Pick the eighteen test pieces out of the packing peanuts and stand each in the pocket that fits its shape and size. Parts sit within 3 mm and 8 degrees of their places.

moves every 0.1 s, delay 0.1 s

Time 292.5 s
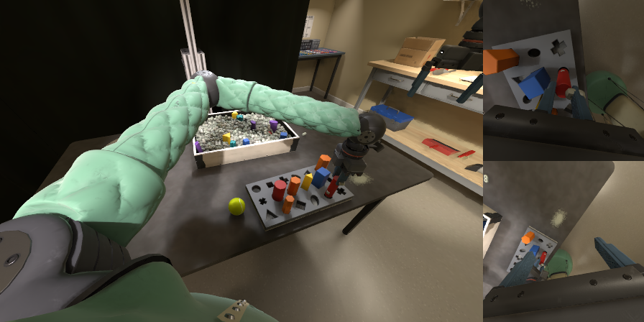C543 R646549375497600499593502463110e677549262 L587616346504600502488503401028e467548389 E524542

L499503499
L499503499
L499503500
L499504500
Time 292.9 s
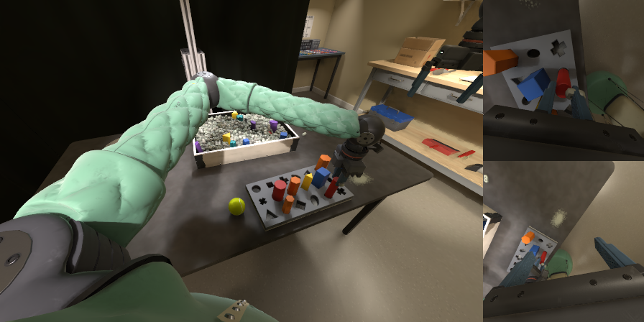C543 R646549375497600499593502463110e677549262 L587618346505600502488503401028e468549389 E524542

L499504499
L499504499
L499503499
L498503500
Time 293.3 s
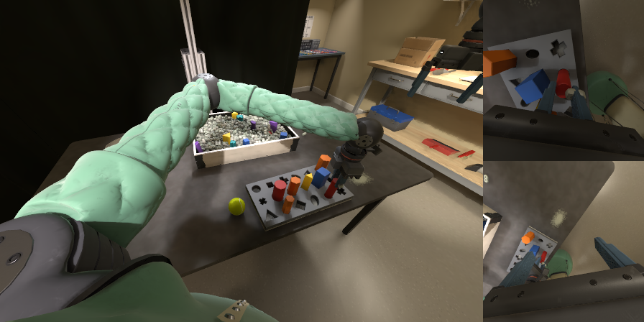C543 R646549375497600499593502463110e677549262 L587620346505600502488503401028e468550389 E524542

L498503500
L499504500
L499504500
L499503500
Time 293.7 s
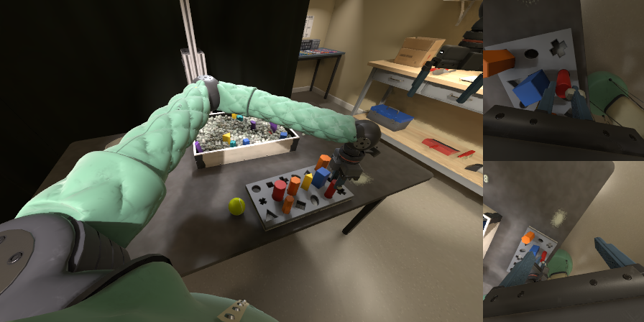C543 R646549375497600499593502463110e677549262 L587622346505600502488502401028e468552389 E524542

hold
L499499500500500500514
L499499500500500500508e504501501
hold
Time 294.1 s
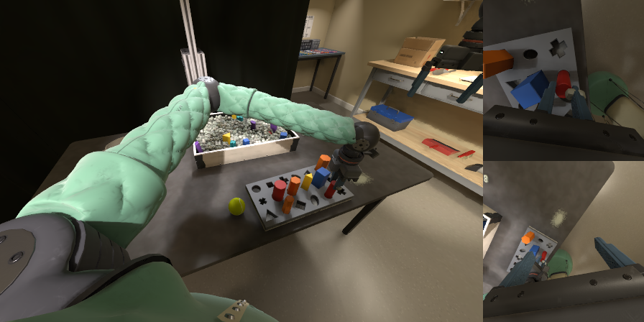C543 R646549375497600499593502463110e677549262 L587623347504600501488502401028e468553389 E524542

L499498499
hold
hold
hold
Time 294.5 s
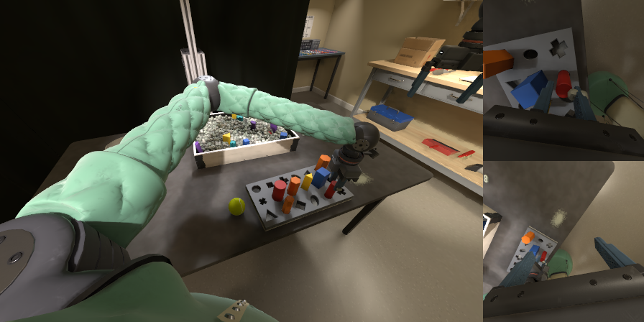C543 R646549375497600499593502463110e677549262 L587624347504600502488502401036e468552389 E524542

hold
hold
hold
hold
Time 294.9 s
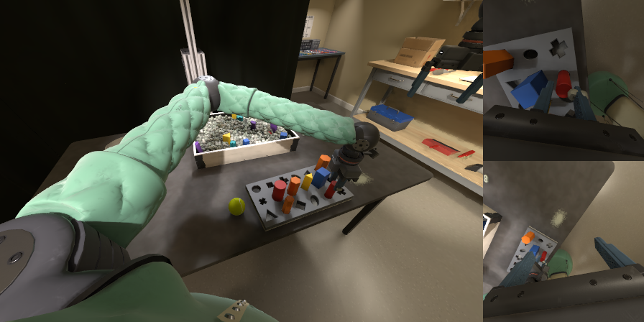C543 R646549375497600499593502463110e677549262 L587624347504600502488502401036e468552389 E524542

hold
hold
hold
hold
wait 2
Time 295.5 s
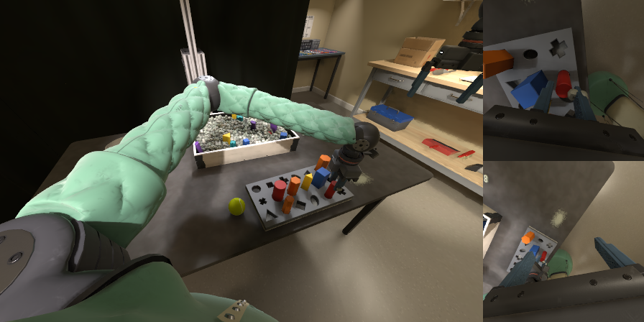C543 R646549375497600499593502463110e677549262 L587624347504600502488502401036e468552389 E524542

hold
hold
hold
hold
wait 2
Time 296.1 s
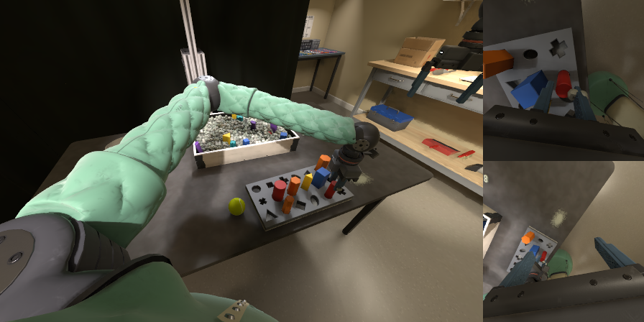C543 R646549375497600499593502463110e677549262 L587624347504600502488502401036e468552389 E524542

hold
hold
hold
hold
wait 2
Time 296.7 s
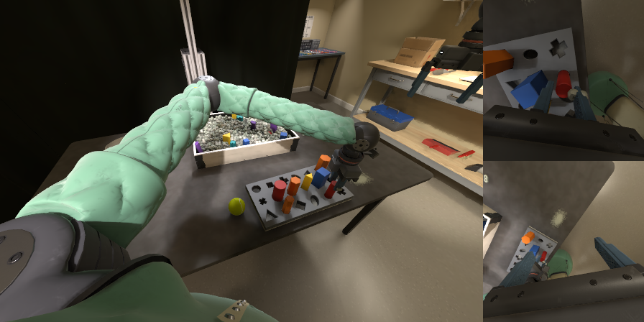C543 R646549375497600499593502463110e677549262 L587624347504600502488502401036e468552389 E524542

hold
hold
hold
L499490499
L498480501500500499509
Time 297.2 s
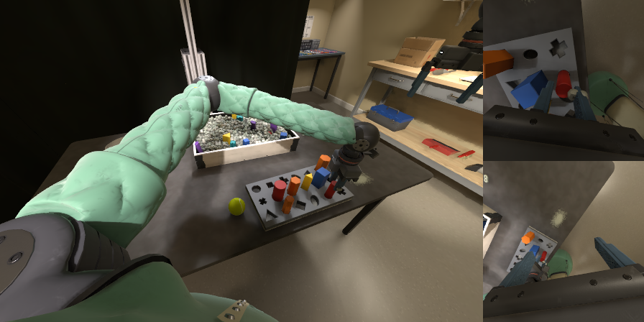C543 R646549375497600499593502463110e677549262 L587624347504600502488502401036e468552389 E524542

L496468508
L491463518
L487470534500501501500e482489502
L483483547500502501500e476496503
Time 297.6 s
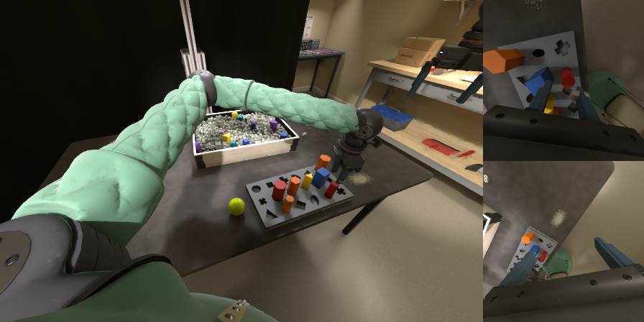C543 R646549375497600499593503463110e677549262 L586613350505600502488502401045e464547389 E524542

L481495553500503501500e474502503
L481500553500504500500e478504502
L481502552501505500500
L481500552501505500500
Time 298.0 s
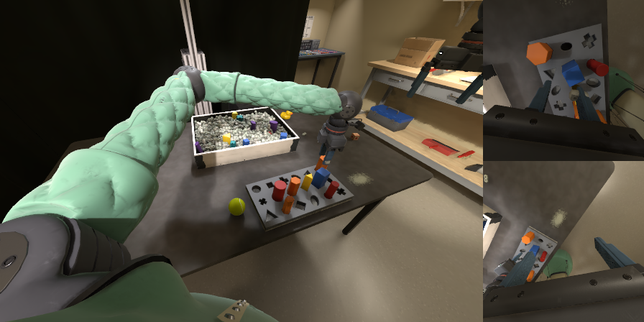C543 R646549375497600499593502463110e678549262 L579610370504600501484502401045e453545390 E524542

L481501551501505501500
L480502553501506501500
L479502553501506501500e488506500
Re498500505 L479503552500505501500e492507500
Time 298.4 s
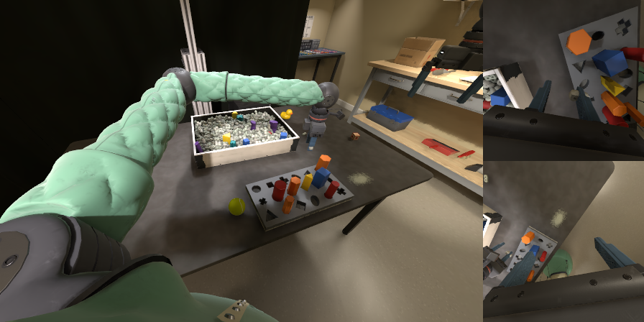C543 R646549375497600499593502463110e678549262 L572610393503600501476502403045e445547391 E524542

L480502552500505501500e494506500
L481501552501505500500e500506501
L481502553501506500500e500507500
L482501552501506501500
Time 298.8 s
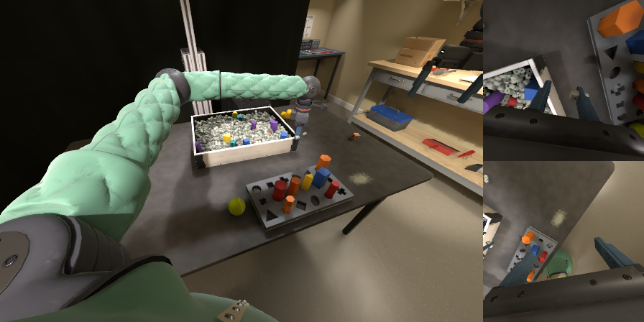C543 R646549374497600499593502463110e678549261 L564612415502600501469502405045e439548390 E524542

L481502552501505501500
L481500551501505500500
L479501551500504500500e511506501
L481501550500503501500
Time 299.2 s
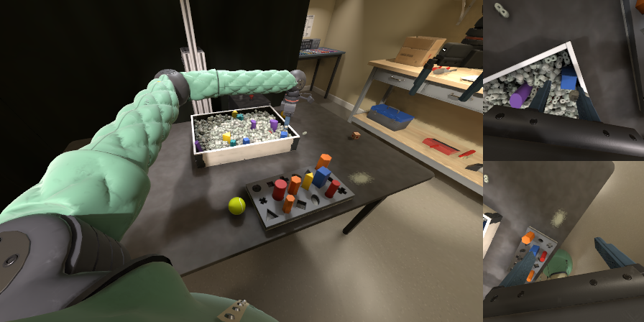C543 R646548374497600499593503463110e678548261 L556612437502600501461502408045e439548390 E524542

L482500550501502500500
L484502546501502500500
L486500537
L492499524
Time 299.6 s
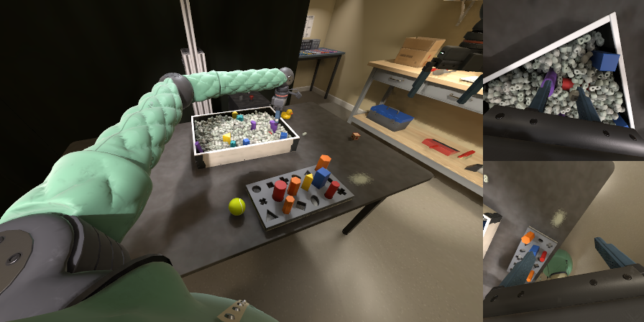C543 R646549374497600499593502463110e678549261 L549614458501600501458501409045e442551390 E524542

L496498511
hold
hold
hold
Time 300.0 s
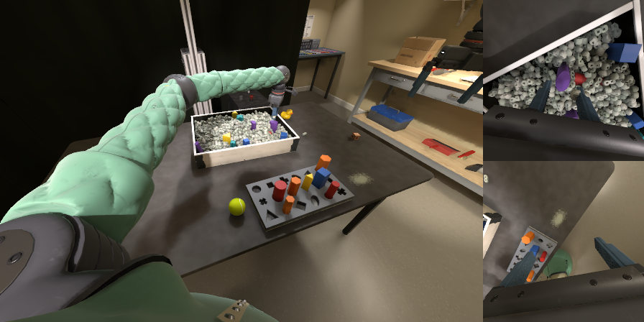C543 R646549374497600499593502463110e678549260 L547614465501600501457501410045e444551390 E524542

hold
hold
hold
hold
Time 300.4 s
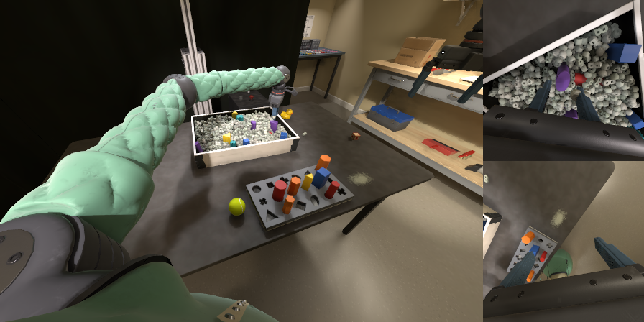C543 R646549374497600499593502463110e678549261 L547614465501600501457501410045e444551390 E524542

hold
hold
hold
hold
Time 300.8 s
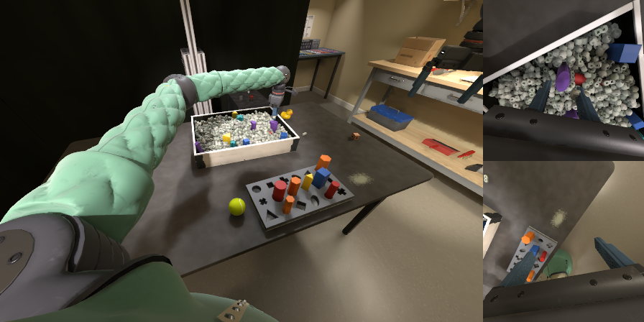C543 R646549374497600499593502463110e678549261 L547614465501600501457502410045e444551390 E524542

hold
hold
hold
L499503500
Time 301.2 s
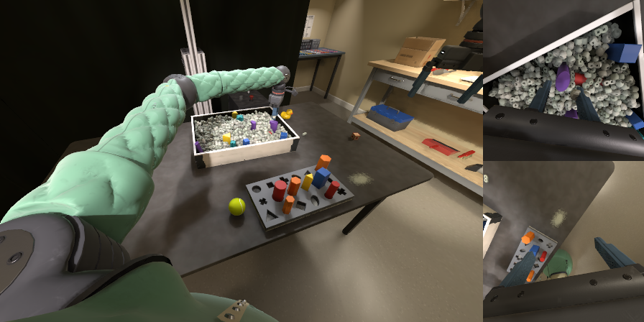C543 R646549374497600499593502463110e678549261 L547614465501600501457502410045e444551390 E524542

L499508500
L499515500e515511500
L499519500e514512500
L499517500
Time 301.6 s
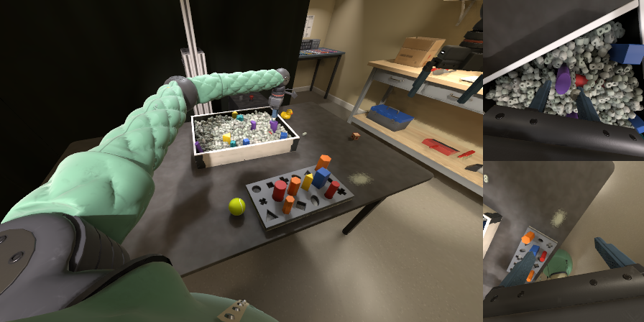C543 R646549374497600499593502463110e678549261 L547618465501600501457501410045e445553390 E524542

L498511500
L499503500
hold
L499499499
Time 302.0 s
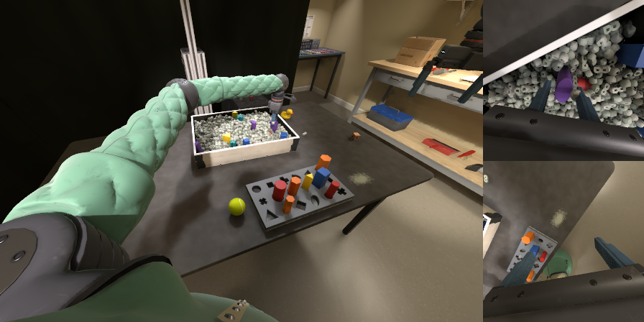C543 R646549374497600499593502463110e678548261 L547623465501600501457501410045e445555390 E524542

L498499499500500500474
hold
hold
hold
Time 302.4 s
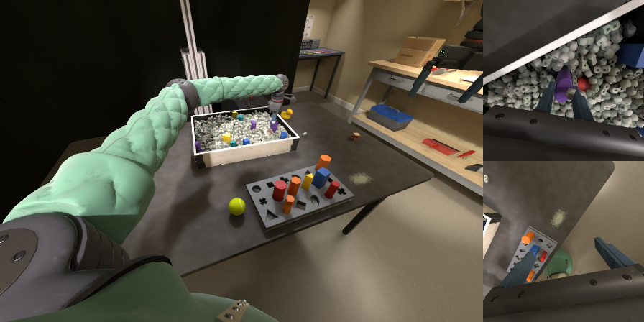C543 R646549374497600499593502463110e678548261 L547623465501600501457501410030e445555390 E524542

hold
hold
hold
hold
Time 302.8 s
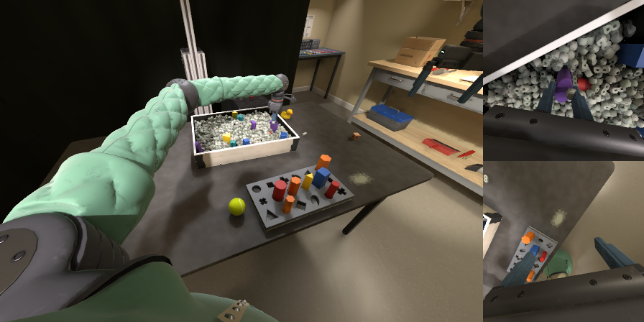C543 R646549374497600499593502463110e678548261 L547623465501600501457501410029e445555390 E524542

hold
hold
hold
hold
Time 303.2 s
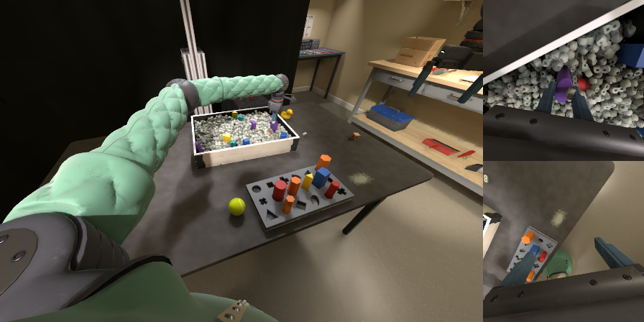C543 R646549374497600499593502463110e678548261 L547623465501600501457501410029e445555390 E524542

hold
hold
hold
hold
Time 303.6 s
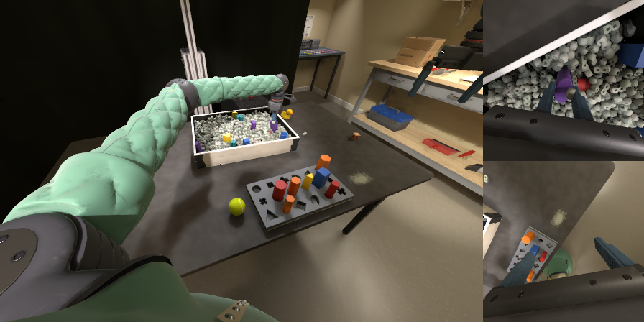C543 R646549374497600499593502463110e678548261 L547623465501600501457501410030e445555390 E524542

hold
hold
hold
hold
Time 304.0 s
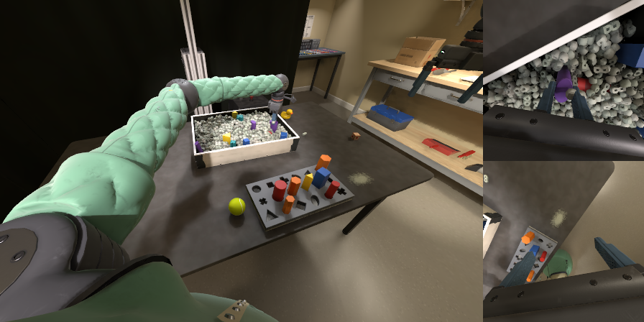C543 R646549374497600499593502463110e678548261 L547623465501600501457501410030e445555390 E524542

hold
hold
hold
hold
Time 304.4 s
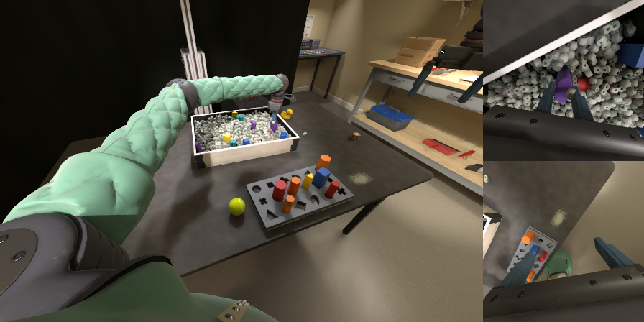C543 R646549374497600499593502463110e678548261 L547623465501600501457501410030e445555390 E524542

hold
hold
hold
L499491499
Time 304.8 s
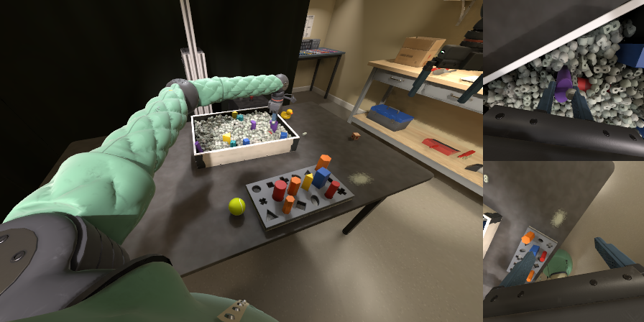C543 R646549374497600499593502463110e678548261 L547623465501600501457501410030e445555390 E524542

L499482499
L499471499
L499465499
L499459499e512485499
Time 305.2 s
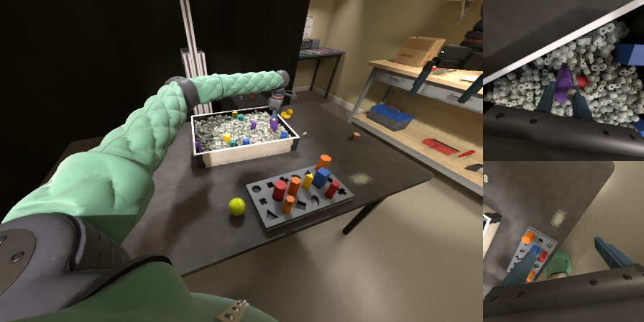C543 R646549374497600499593502463110e678548260 L547617465501600501457501410030e445552390 E524542

L498456499e512484499
L498451499500501500500e512481498
L498449495
L501451482500503500500
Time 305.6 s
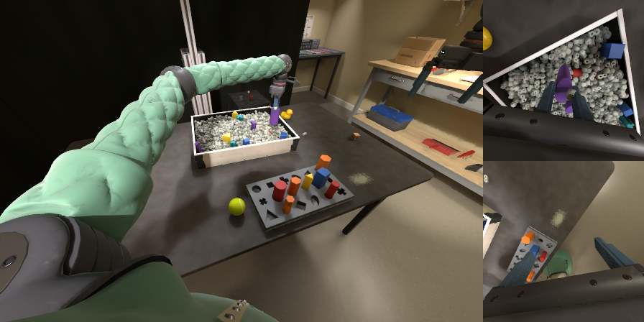C543 R646549374497600499593502463110e678548261 L547600465501600501457502410030e444544390 E524542

L505460466500505500500
L508476454500508500500e495493499
L511487447500510500500e495495499
L511495445499513500500
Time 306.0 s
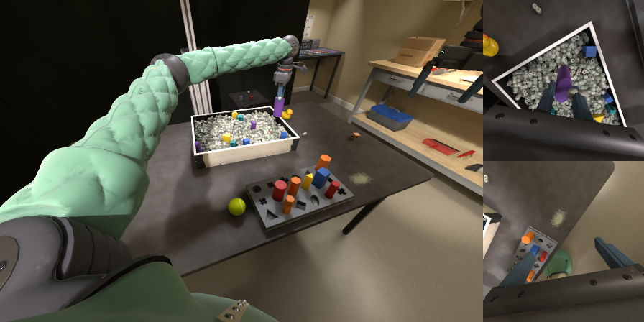C543 R646549374497600499593502463110e678549261 L549584453501600502451502413030e440536389 E524542

L511499444499516500500
L510500445499518500500
L509500446499519500500e502504501
L510500445499520500500e502502500
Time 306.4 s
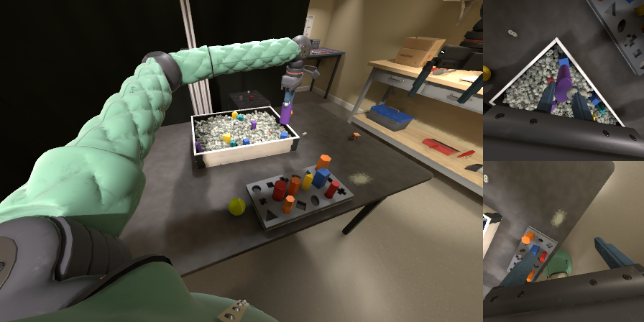C543 R646549374497600499593502463110e678548261 L554583431501600502433502425030e435535389 E524542

L510498447499519500500e507503501
L510499445499519500500e508504501
L509498447500519500500e509502501
L509499445500520500500e510503501
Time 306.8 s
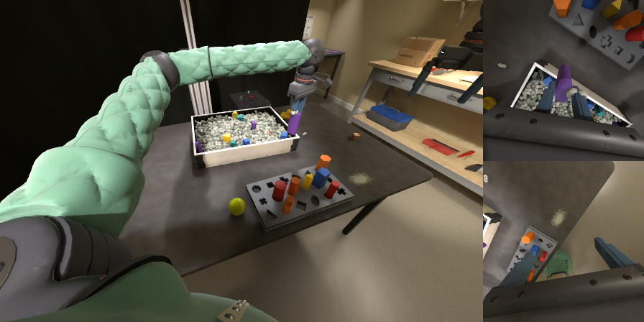C543 R646549374497600499593503463110e678549261 L558583409501600501415502447030e434535389 E524542

L510497446499519500500e514505502
L511498445499519500500e517505502
L511498446500519500500e520502501
L511500446500519500500e520502501
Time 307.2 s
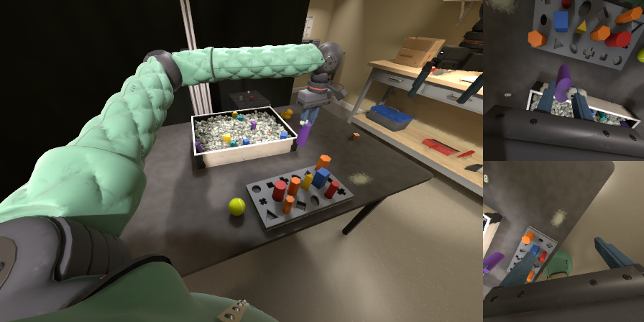C543 R646549375497600499593502463110e678549261 L563583387501600501404502472030e438534389 E524542

L510500446499519500500e522503501
L509500446499519500500e522503501
L509500445500518500500
L508504448500516499500
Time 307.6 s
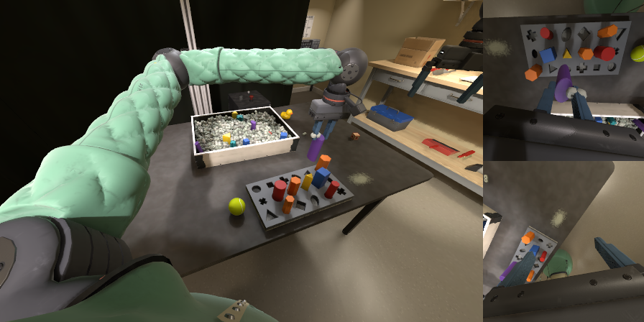C543 R646549375497600499593502463110e678549261 L568583365501600500400501500030e445533389 E524542

L508512450499514500500
L506528460499510500500e524518501
L505541472500507500500e519524502
L501545487500504500500e509529503
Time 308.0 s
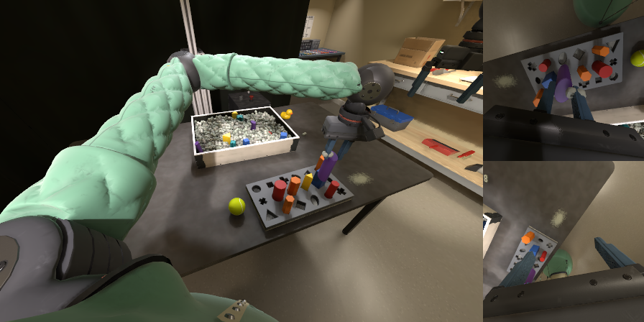C543 R646549375497600499593502463110e678549262 L572589345501600500402501519030e455536389 E524542

L500544495e505531503
L499537499500501499500e502526502
L499530498e503521501
L499523498500500500500e502516501
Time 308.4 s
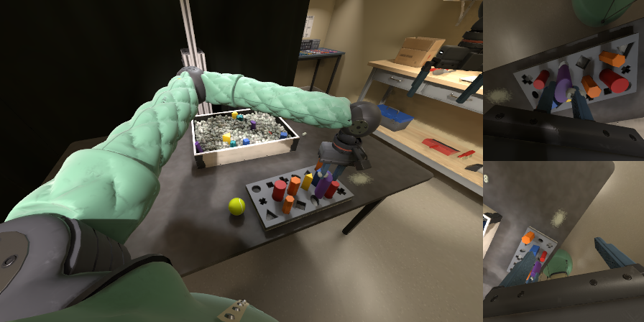C543 R646549375497600499593502463110e678549262 L573608342502600499403502523030e457546390 E524542

L499516499
L498509500
hold
hold
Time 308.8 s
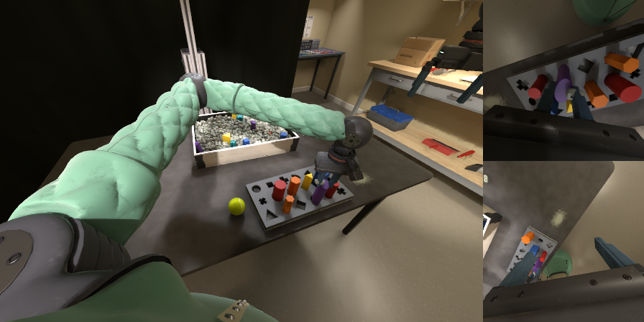C543 R646549375497600499593503463110e678548262 L573616342501600499403501523030e458550390 E524542

L499498499
hold
hold
hold
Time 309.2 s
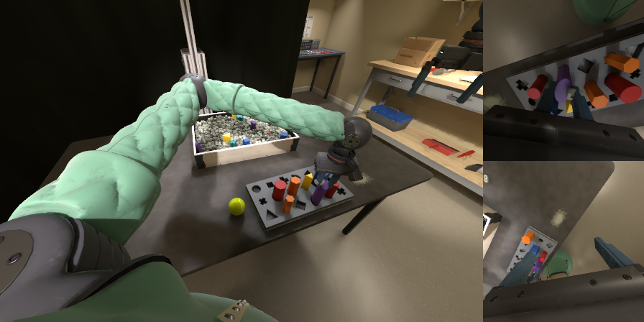C543 R646549375497600499593502463110e678549262 L573616342501600499403502523030e458550390 E524542

hold
hold
hold
hold
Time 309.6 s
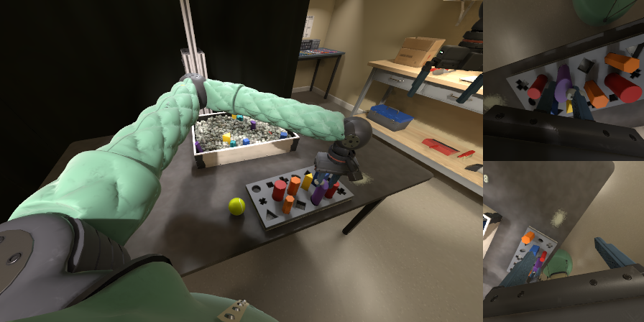C543 R646549375497600499593502463110e678549262 L572616342501600499403502523030e458550390 E524542

hold
hold
hold
hold
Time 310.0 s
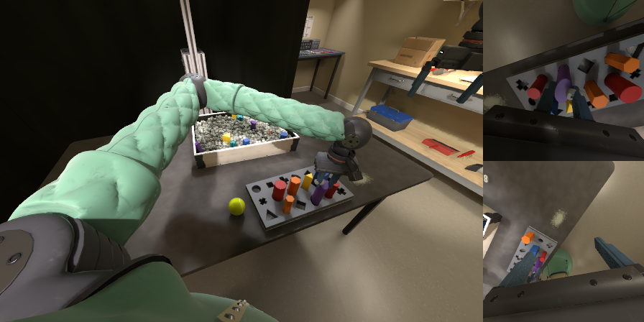C543 R646549375497600499593502463110e678549262 L572616342501600499403501523030e458550390 E524542

hold
hold
hold
hold
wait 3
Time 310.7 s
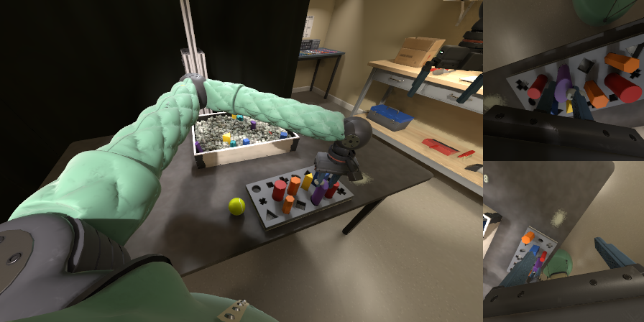C543 R646549375497600499593502463110e678549262 L572616342501600499403502523030e458550390 E524542

hold
hold
hold
hold
